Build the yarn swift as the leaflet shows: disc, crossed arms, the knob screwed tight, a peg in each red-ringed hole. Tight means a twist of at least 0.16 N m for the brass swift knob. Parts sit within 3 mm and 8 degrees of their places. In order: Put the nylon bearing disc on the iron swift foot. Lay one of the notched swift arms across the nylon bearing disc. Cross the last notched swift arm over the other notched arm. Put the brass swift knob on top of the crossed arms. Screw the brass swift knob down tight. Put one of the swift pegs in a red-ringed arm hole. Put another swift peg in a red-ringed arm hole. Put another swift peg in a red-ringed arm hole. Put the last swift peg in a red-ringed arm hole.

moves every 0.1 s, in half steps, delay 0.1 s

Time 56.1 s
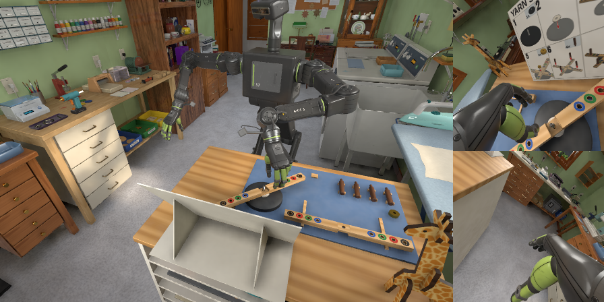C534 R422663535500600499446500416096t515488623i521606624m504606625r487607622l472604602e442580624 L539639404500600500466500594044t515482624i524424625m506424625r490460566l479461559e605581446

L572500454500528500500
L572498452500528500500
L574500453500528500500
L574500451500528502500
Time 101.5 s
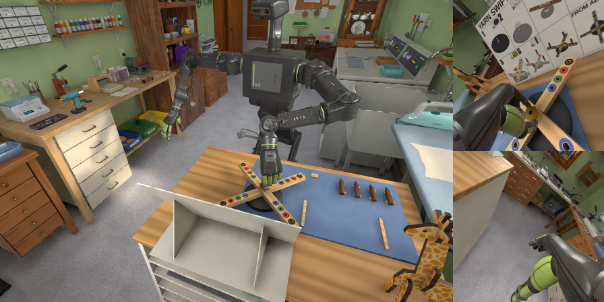C534 R422663535500600500446500416096t515488623i521606624m504606625r487607622l472604602e442580624 L532649410500600500500500600015t515474624i515432625m507456569r490458562l479460555e608588447

Lt495486498i506512497
Lt496485498i506513497
Lt497484498i504514497
Lt499485498i502514497
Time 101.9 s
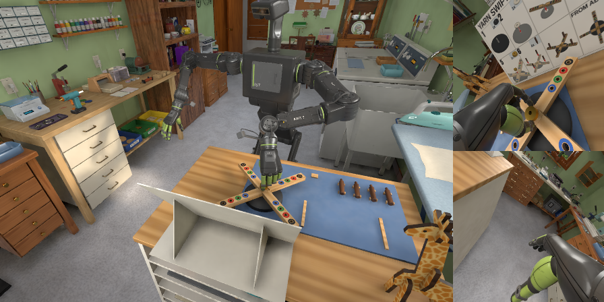C534 R422663535500600500446500416096t515488623i521606624m504606625r487607622l472604602e442580624 L532649410500600501500499600012t506471625i524434625m507456569r490458562l479460555e608588447

Lt501486498i500513497
Lt497498500i503502500
Lt495501500i504499500
Lt496502500i503497500
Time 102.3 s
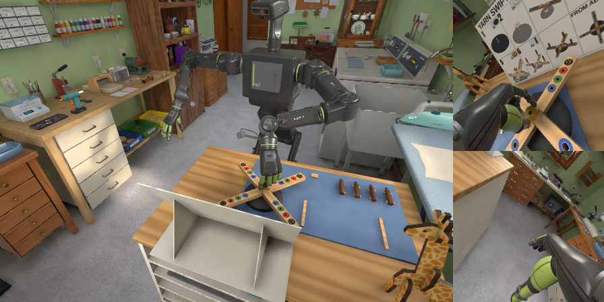C534 R422663535500600500446500416096t515488623i521606624m504606625r487607622l472604602e442580624 L532649410500600501500499600005t500466624i530438625m507456569r490458562l479460555e608588447

Lt502505500i498494500
Lt511508500i490492500
Lt517509500i484492500
Lt516506500i485495500
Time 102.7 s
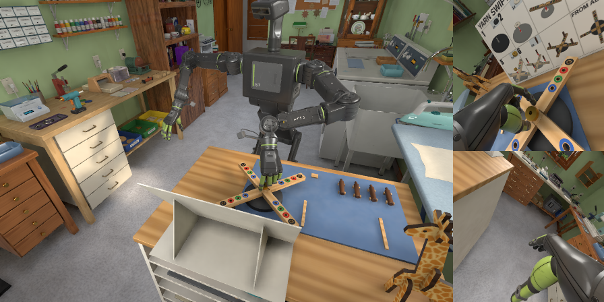C534 R422663535500600500447500415096t515488623i521606624m504606625r487607622l472604602e442580624 L532649409500600501500499600013t501471625i529432625m507456569r490458562l479460555e608588447

Lt510499499i492502499
Lt504492499i498509499
Lt501488498i501513498
Lt498488498i501511498
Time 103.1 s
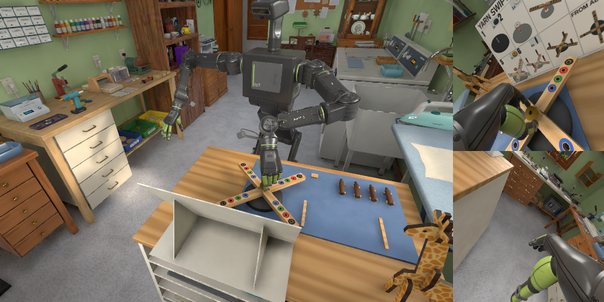C534 R422663535500600500446500416096t515488623i521606624m504606625r487607622l472604602e442580624 L532649410500600501500499600017t516475624i515430625m507456569r490458562l479460555e608588447

hold
Lt498489498i502511498
Lt497489498i503511498
Lt497488497i504511497
Lt496488497i504512497
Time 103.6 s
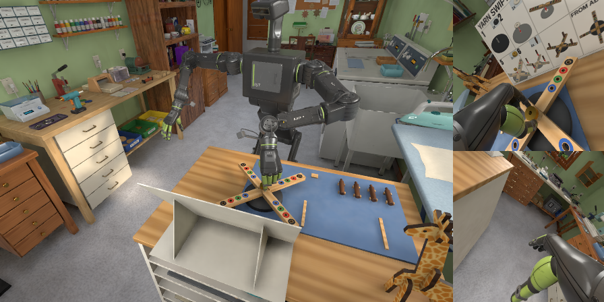C534 R422663535500600500446500416096t515488623i521606624m504606625r487607622l472604602e442580624 L532649410500600501500499600015t514473625i516432625m507456569r490458562l479460555e608588447

Lt497487497i504512497
Lt498487497i503512497
Lt499487498i502512497
Lt498498500i502501500
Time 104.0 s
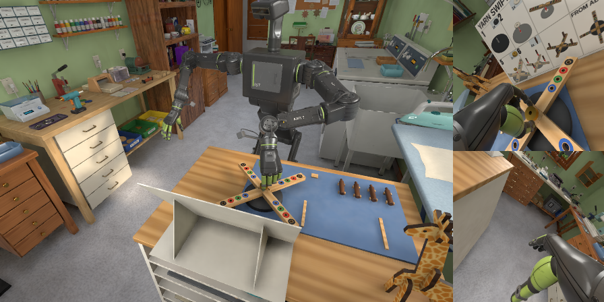C534 R422663535500600500446500416096t515488623i521606624m504606625r487607622l472604602e442580624 L532649410500600501500499600013t508472624i521433625m507456569r490458562l479460555e608588447

Lt498502500i502498500
Lt498503500i502496500
Lt500503500i500497500
Lt505503500i496497500
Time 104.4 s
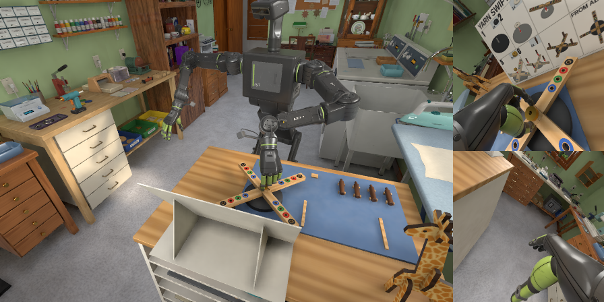C534 R422663535500600500447500416096t515488623i521606624m504606625r487607622l472604602e442580624 L532649409500600501500499600016t505474624i525431625m507456569r490458562l479460555e608588447

Lt509503500i492497500
Lt510502500i491498500
Lt507499500i494501500
Lt503494499i498507499
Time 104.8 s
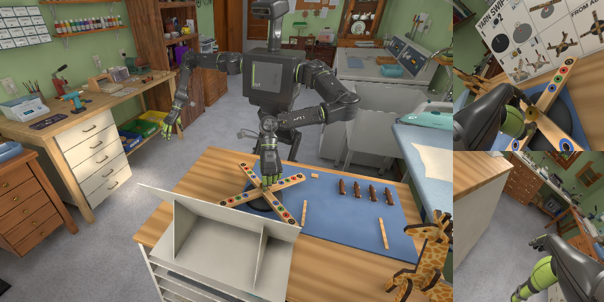C534 R422663535500600500447500416096t515488623i521606624m504606625r487607622l472604602e442580624 L532649409500600501500499600021t513477624i517427625m507456569r490458562l479460555e608588447

Lt501488498i501512498
Lt501487498i502512498
Lt498489498
hold
Li501511498
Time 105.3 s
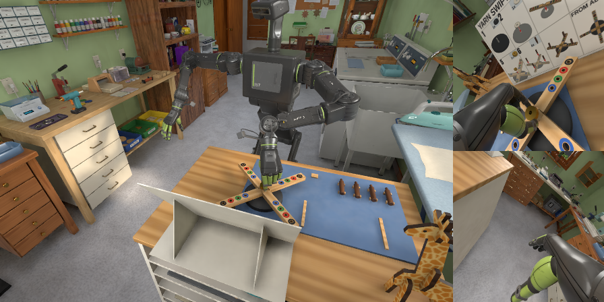C534 R422663535500600500446500416096t515488623i521606624m504606625r487607622l472604602e442580624 L532649410500600501500499600015t516473625i515431625m507456569r490458562l479460555e608588447

Lt498489497
Li502511497
Li503511497
hold
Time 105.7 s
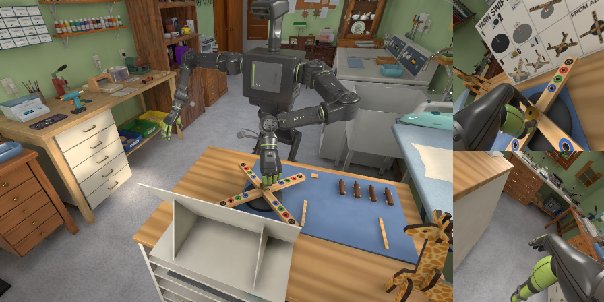C534 R422663535500600500446500416096t515488623i521606624m504606625r487607622l472604602e442580624 L532649410500600501500499600015t514473624i515432625m507456569r490458562l479460555e608588447

Lt499489497
hold
Lt500501500i500498500
Lt500504500i501495500
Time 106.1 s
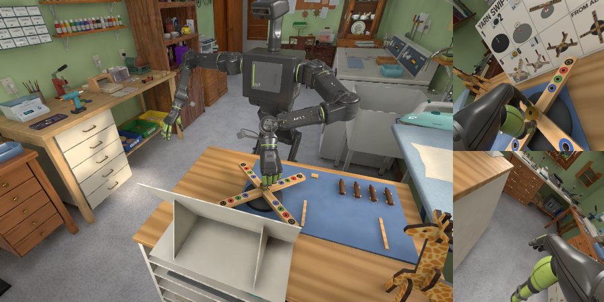C534 R422663535500600500447500416096t515488623i521606624m504606625r487607622l472604602e442580624 L532649409500600501500499600015t513474624i517432625m507456569r490458562l479460555e608588447

hold
Lt501502500i499497500
Lt503501500i497499500
Lt504500500i497500500
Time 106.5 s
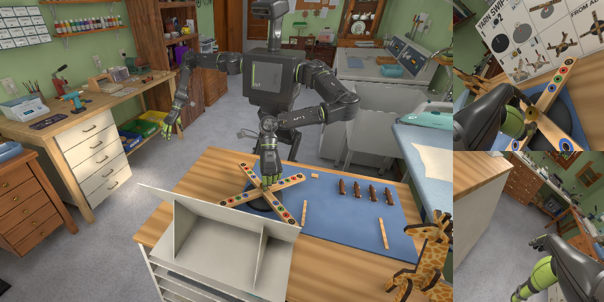C534 R422663535500600500446500416096t515488623i521606624m504606625r487607622l472604602e442580624 L532649409500600501500499600021t513477624i517427625m507456569r490458562l479460555e608588447

Lt503499500i498501500
Lt502495500i500505500
Lt501490499i501510499
Lt500487498i501513498
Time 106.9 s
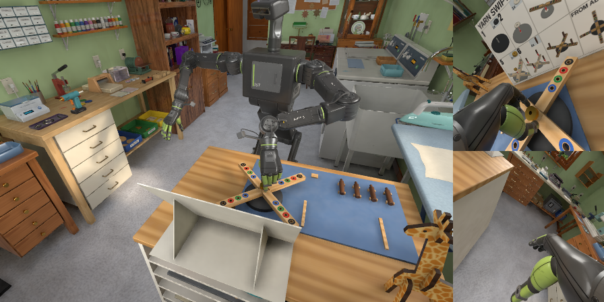C534 R422663535500600500446500416096t515488623i521606624m504606625r487607622l472604602e442580624 L532649409500600501500499600019t516476624i514428625m507456569r490458562l479460555e608588447

Lt498489498i502511498
hold
hold
hold
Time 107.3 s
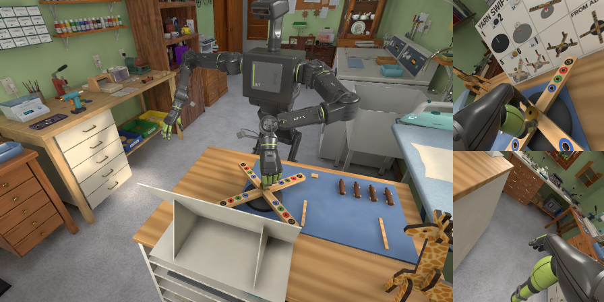C534 R422663535500600500446500416096t515488623i521606624m504606625r487607622l472604602e442580624 L532649410500600501500499600015t516473625i515432625m507456569r490458562l479460555e608588447

hold
Lt499489497
hold
hold
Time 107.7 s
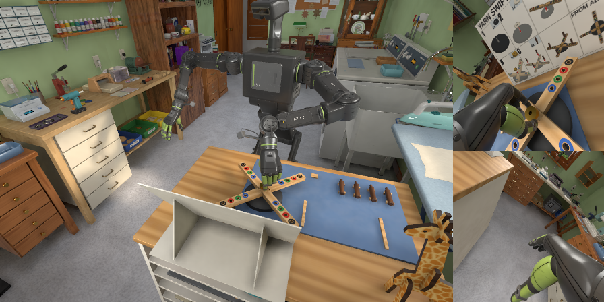C534 R422663535500600500446500416096t515488623i521606624m504606625r487607622l472604602e442580624 L532649410500600501500499600015t515473624i515432625m507456569r490458562l479460555e608588447

hold
Lt501490498i500509498
Lt501497499i500503499
Lt501503500i500497500
Lt501504500i500495500
Lt500503500
hold
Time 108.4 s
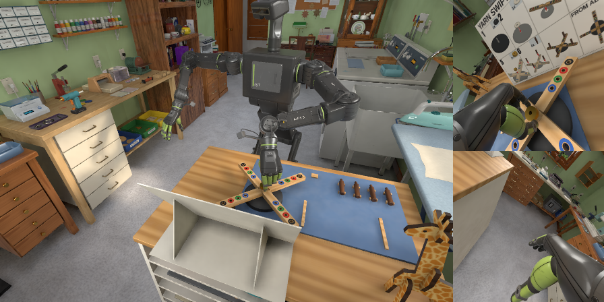C534 R422663535500600500447500416096t515488623i521606624m504606625r487607622l472604602e442580624 L532649409500600501500499600019t516476624i515429625m507456569r490458562l479460555e608588447

hold
Lt499500500
Lt500501500m500500501
Lt500501500i500501500m500501505r500501503l500501502
Lt500501500r500502504l500501504
Lt500495500i500505500
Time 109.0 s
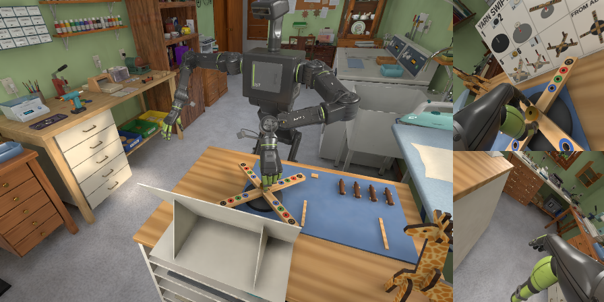C534 R422663535500600500446500416096t515488623i521606624m504606625r487607622l472604602e442580624 L532649409500600501500499600021t515478624i515427625m507456572r490459564l479460557e608588447

Lt500495500i500505500
Li500505500
Lt500501500i500505500
Lt500497499i501504499
Lt500492498i501508498m500500498r500500497l500500498
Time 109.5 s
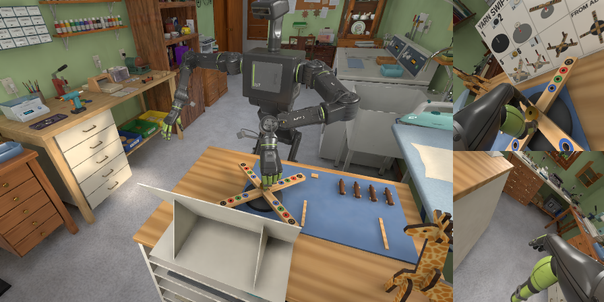C534 R422663535500600500446500416096t515488623i521606624m504606625r487607622l472604602e442580624 L532649409500600500500500600016t515475624i515432626m507457574r490460566l479461559e608588447

Lt500491498m500500497l501500497
Lt501491498i501508498m500500497r500500497
Lm500500497r500500497l501499498
Lm500500497r500500497l500500498
Lm500500497r500500497l500500498
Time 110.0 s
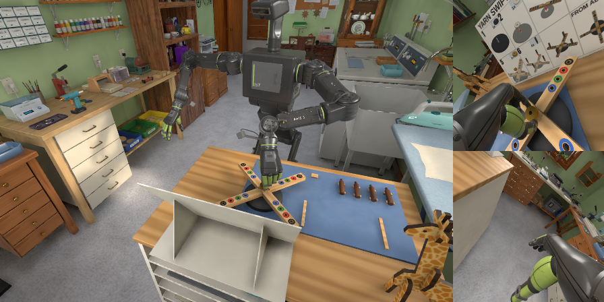C534 R422663535500600500447500416096t515488623i521606624m504606625r487607622l472604602e442580624 L532649409500600501500499600015t515474624i515432625m507457570r490460562l479460556e608588447

hold
Lm500500497r500499497l500499498
hold
Lm500500497l500499498
Lm500499498r499499498l500499498
